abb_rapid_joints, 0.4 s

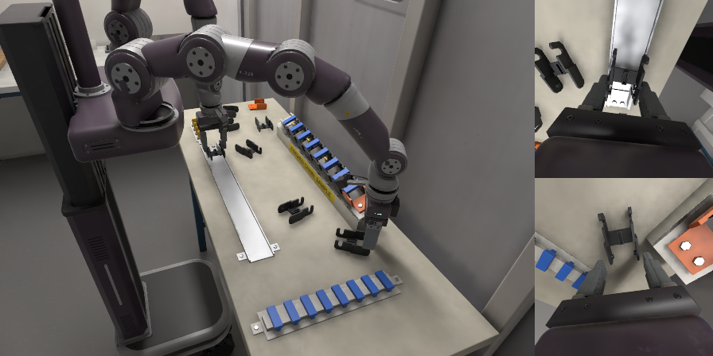R joints 32 75 8 53 0 44 3, 511 -470 53, 0 0 -100, 58 81 0, 65. L joints -33 13 72 95 70 0 53, 254 60 57, 0 0 -100, -100 1 0, 55. Torso joints 855. Base. Camera 50 -938 658, 30 75 -59, 93 -36 2
T_ROB_R: MoveAbsJ [31.9,74.8,7.6,53.1,0.2,44.2,3.4], vmax, fine, tool0;
T_ROB_R: g_MoveTo 65.0;
T_ROB_L: MoveAbsJ [-33.5,12.9,72.3,94.8,69.7,0.1,53.4], vmax, fine, tool0;
T_ROB_L: g_MoveTo 54.7;
Set_torso [855.0];
Set_base [0.0,0.0,0.0];

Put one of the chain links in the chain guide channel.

T_ROB_R: MoveAbsJ [31.9,76.3,7.5,52.0,0.2,43.9,3.5], vmax, fine, tool0;
T_ROB_L: MoveAbsJ [-33.4,13.6,75.0,91.3,69.7,0.1,53.4], vmax, fine, tool0;
T_ROB_L: g_MoveTo 44.8;
Set_base [0.1,0.0,0.0];
